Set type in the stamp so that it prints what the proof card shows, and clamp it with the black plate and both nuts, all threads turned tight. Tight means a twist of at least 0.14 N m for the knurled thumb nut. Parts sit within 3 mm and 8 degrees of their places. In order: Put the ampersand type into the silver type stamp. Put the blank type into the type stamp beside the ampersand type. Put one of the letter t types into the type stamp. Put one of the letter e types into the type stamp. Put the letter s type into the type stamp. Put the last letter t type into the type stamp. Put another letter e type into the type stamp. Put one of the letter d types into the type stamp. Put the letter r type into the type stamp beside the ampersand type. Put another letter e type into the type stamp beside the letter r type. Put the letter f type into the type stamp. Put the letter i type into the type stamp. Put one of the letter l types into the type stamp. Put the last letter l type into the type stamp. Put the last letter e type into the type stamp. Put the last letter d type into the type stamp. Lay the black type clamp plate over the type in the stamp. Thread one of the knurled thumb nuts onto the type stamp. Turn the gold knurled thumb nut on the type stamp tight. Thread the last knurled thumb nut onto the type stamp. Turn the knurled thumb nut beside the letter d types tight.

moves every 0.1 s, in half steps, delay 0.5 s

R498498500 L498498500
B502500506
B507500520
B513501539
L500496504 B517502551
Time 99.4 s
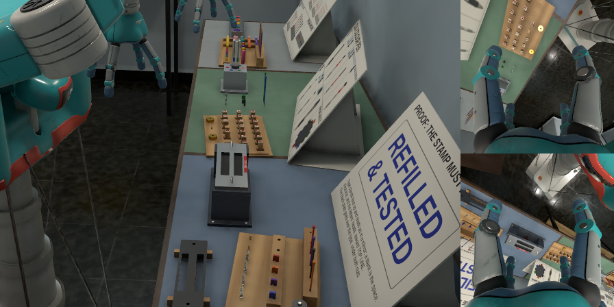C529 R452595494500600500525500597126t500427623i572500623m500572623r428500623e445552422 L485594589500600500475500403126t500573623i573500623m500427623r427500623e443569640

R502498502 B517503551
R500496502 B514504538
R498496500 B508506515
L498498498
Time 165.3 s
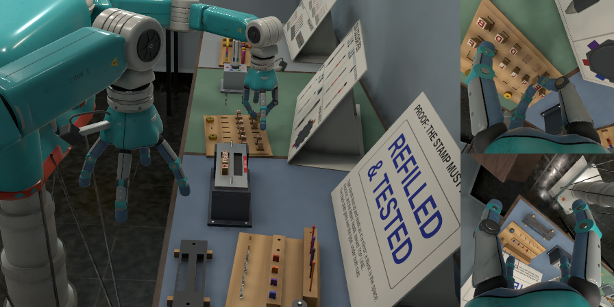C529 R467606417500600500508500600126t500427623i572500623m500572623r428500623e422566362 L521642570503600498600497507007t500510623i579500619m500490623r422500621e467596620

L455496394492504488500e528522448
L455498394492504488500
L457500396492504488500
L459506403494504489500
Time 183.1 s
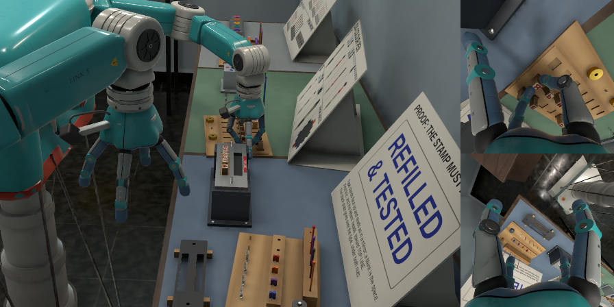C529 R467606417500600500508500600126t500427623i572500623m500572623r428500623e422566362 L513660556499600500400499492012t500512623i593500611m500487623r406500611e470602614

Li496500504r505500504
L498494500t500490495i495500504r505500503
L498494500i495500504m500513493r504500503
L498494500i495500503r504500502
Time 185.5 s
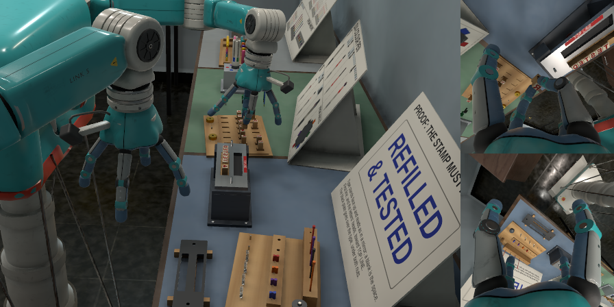C529 R467606417500600500508500600126t500427623i572500623m500572623r428500623e422566362 L511632530486599496526500403007t500510623i575500622m500490623r419500620e482589592

L493500438514420511500
L493506428515426509500
L492514433511446506500
L493522452506474503500
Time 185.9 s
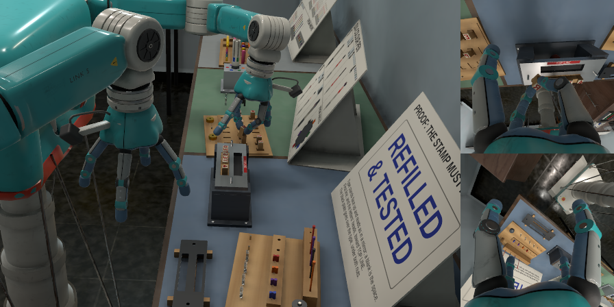C529 R467606417500600500508500600126t500427623i572500623m500572623r428500623e422566362 L510632516481598495578512439007t500510623i575500622m500490623r419500620e484588580

L495520475
L498508491
hold
hold
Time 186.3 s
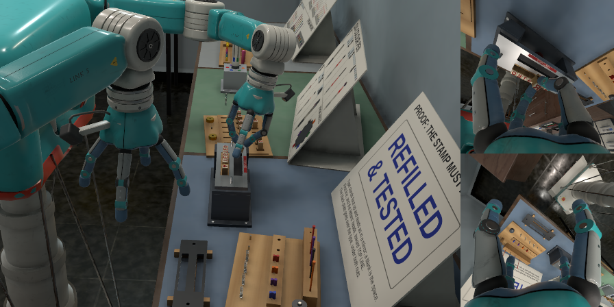C529 R467606417500600500508500600126t500427623i572500623m500572623r428500623e422566362 L509634502477597494597523492007t500510623i575500622m500490623r418500620e484588566

L498506498500500500500
L499514494
L499514494
L501506496
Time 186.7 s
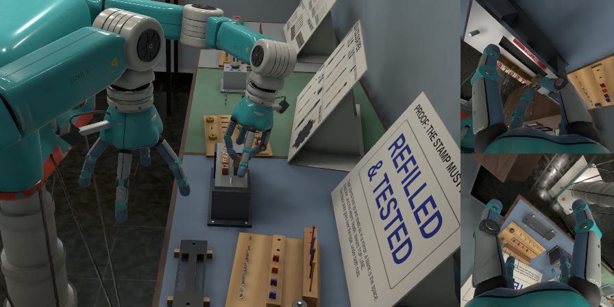C529 R467606417500600500508500600126t500427623i572500623m500572623r428500623e422566362 L508637497476597493597524499007t500510623i575500622m500490623r418500620e484589562

L504502499500500498500
L506498499499498494500
L500498498498498487500
L494500497499500482500
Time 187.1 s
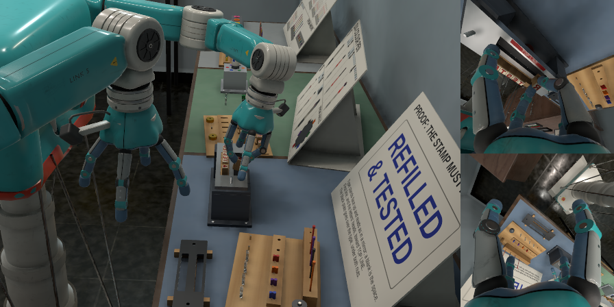C529 R467606417500600500508500600126t500427623i572500623m500572623r428500623e422566362 L509640496476597493597524499007t500510623i575500622m500490623r418500620e484591561

L491502496502500480500
L493500497502498480500
L493498495499500486500
L495498495499500494500
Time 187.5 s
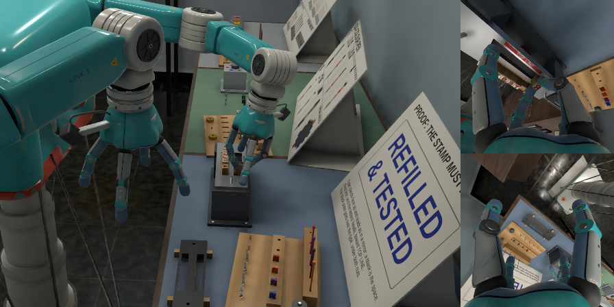C529 R467606417500600500508500600126t500427623i572500623m500572623r428500623e422566362 L510641495479597493598521499007t500510623i575500622m500490623r418500619e484591562

L496498499500500498500
hold
hold
Lt500493496m500509495
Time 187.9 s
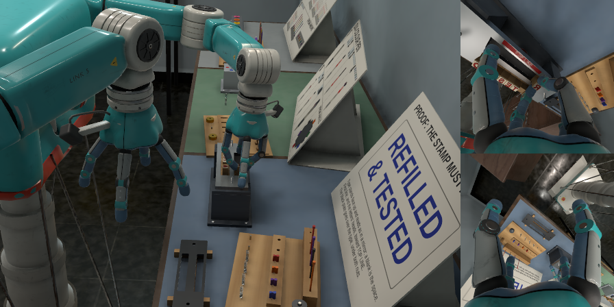C529 R467606417500600500508500600126t500427623i572500623m500572623r428500623e422566362 L509642495493600493600507500007t500510623i575500622m500490623r418500619e484590565

L498498500500500502500t500497499m500503499r499500500
Lt500501500m500499500
L498496500500500502500t500502500m500498500
L498494500500500502500t500503500m500497500
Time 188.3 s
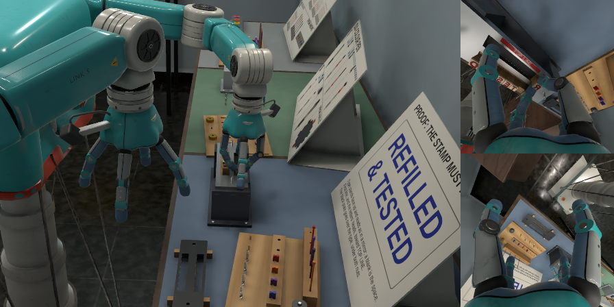C529 R467606417500600500508500600126t500427623i572500623m500572623r428500623e422566362 L508642494495600493600505500007t500510623i575500622m500490623r418500619e484590565

L498492500500500502500r501500501
L500488500t500502500i501500499m500498500r500500501
L500486500i509500495r494500496
L500482500i514500492
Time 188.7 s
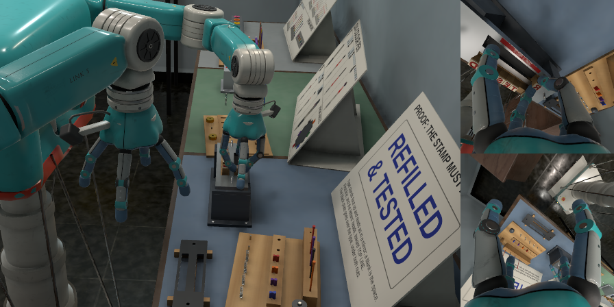C529 R467606417500600500508500600126t500427623i572500623m500572623r428500623e422566362 L508642494494600493600506500009t500511624i575500622m500488623r418500619e484590565

L499478504i514500492r490500492
L502472521i510500493
L507470540500500498500i508500494r495500496
L514474566502498498500i506500495r495500496
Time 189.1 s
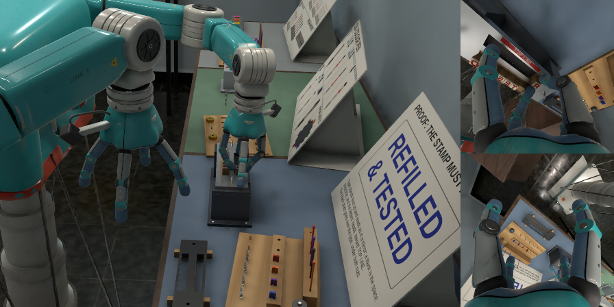C529 R467606417500600500508500600126t500427623i572500623m500572623r428500623e422566362 L508641494493599493600507500014t500514624i575500622m500486623r417500619e484590565

L516484587502498498500i505500496
L518490597502498498500
L518494601502496498500r497500497
L516494599503496496500r497500497
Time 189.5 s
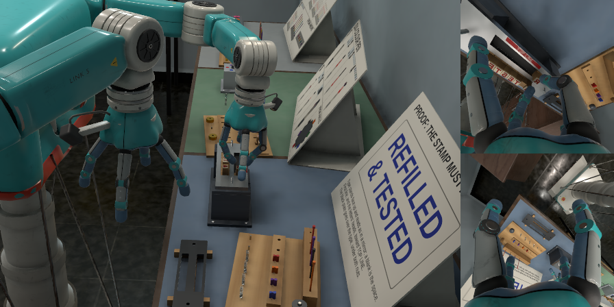C529 R467606417500600500508500600126t500427623i572500623m500572623r428500623e422566362 L509637496493599493600507500015t500514624i590500614m500485623r411500615e484588566

L516494597505498497500r497500497
L516494597504498499500r498500498
L518498597502496498500
L518504597503496496500r498500498
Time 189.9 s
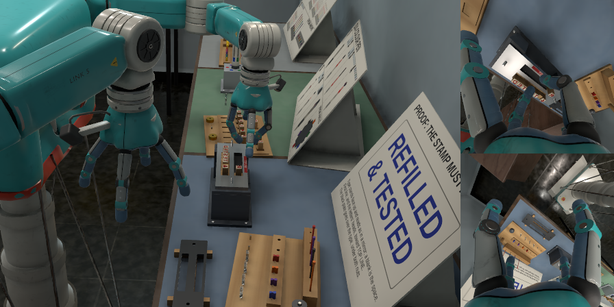C529 R467606417500600500508500600126t500427623i572500623m500572623r428500623e422566362 L513634516495600494600505502015t500514624i596500609m500485623r407500612e483586586

L518510597505496497500r495500496
L515522590505498497500
L513538580503498496500
L510560555502498498500
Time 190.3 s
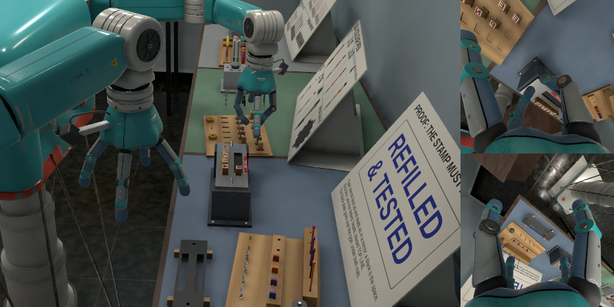C529 R467606417500600500508500600126t500427623i572500623m500572623r428500623e422566362 L517634537497600497600504504015t500514624i596500609m500485623r408500612e479585602

L506572532502498498500
L502564511
L500546502
L498524500
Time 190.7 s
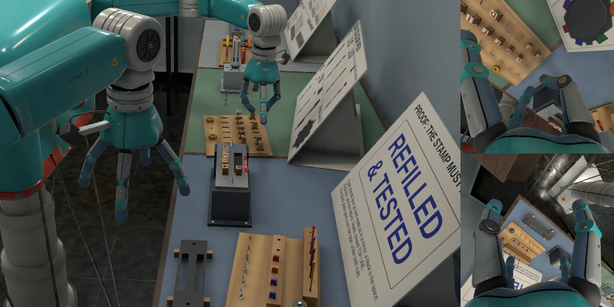C529 R467606417500600500508500600126t500427623i572500623m500572623r428500623e422566362 L521637556499600499600501506015t500514624i596500609m500485623r406500611e474585611

hold
hold
hold
L500510500t500502500m500499500
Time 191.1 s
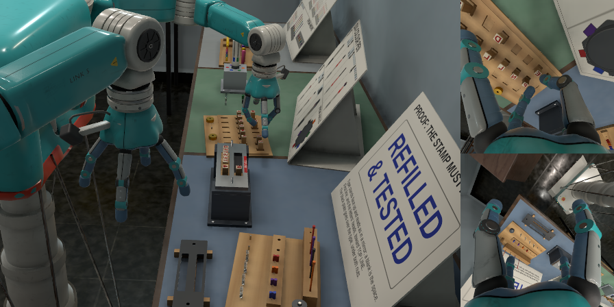C529 R467606417500600500508500600126t500427623i572500623m500572623r428500623e422566362 L522652564500600500600500508015t500514624i596500609m500485623r404500609e471593615

L500522500
L500522500
L500512500m500499500
L498506500
